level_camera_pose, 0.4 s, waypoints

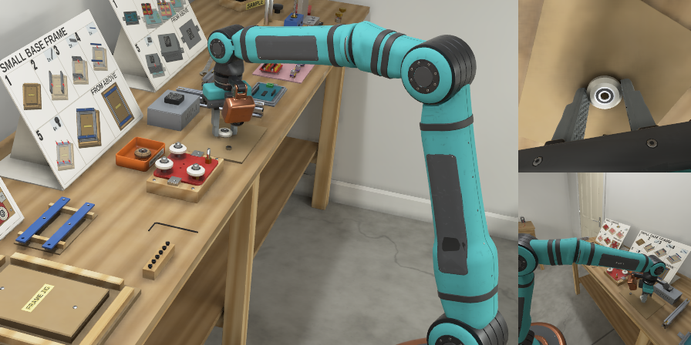R -19 923 1941, 0 100 0, 93 0 37, 38. Camera 944, 3 47 88, 100 -7 0
R495731735500600500593500537038

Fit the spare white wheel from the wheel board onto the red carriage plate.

R495723735500600500593500537032
